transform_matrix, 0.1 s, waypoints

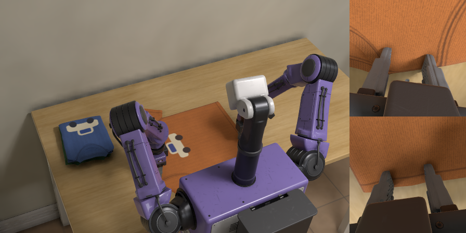R 422 -287 15, 0 0 -100, 100 -3 0, 46. L 434 100 14, 0 1 -100, -100 3 0, 46. Base. Camera -642 590 1466, 63 -33 -70, -44 -90 3
right matrix: 0.030 1.000 0.001 0.422 1.000 -0.030 -0.002 -0.287 -0.002 0.001 -1.000 0.015; gripper: 0.046
left matrix: -0.027 -1.000 0.002 0.434 -1.000 0.027 0.005 0.100 -0.005 -0.002 -1.000 0.014; gripper: 0.046
base: 0.000 0.000 0.000

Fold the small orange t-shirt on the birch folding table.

right matrix: 0.030 1.000 -0.002 0.422 1.000 -0.030 0.000 -0.287 -0.001 -0.002 -1.000 0.012
left matrix: -0.026 -1.000 -0.001 0.434 -1.000 0.026 0.006 0.100 -0.006 0.001 -1.000 0.012
base: 0.001 0.000 0.000
